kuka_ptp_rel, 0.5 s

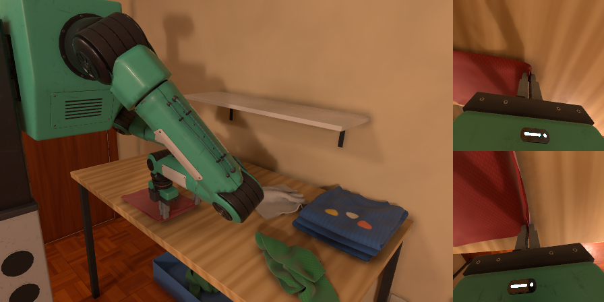R joints 30 31 -86 116 27 -82 84, 316 -59 31, 9 8 -99, 1 -100 -8, 5. L joints 46 6 -84 78 50 -90 73, 464 -56 32, -9 10 -99, 0 -99 -10, 4. Torso joints 777. Base. Camera -223 -848 584, 69 65 -32, 69 -72 4

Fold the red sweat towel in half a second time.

R: PTP_REL {A1 3.06, A2 -8.64, A3 1.18, A4 1.79, A5 3.32, A6 -12.42, A7 3.85}
R: GRIP(1.6)
L: PTP_REL {A1 1.48, A2 9.22, A3 3.25, A4 13.49, A5 3.24, A6 -3.12, A7 0.98}
L: GRIP(2.8)
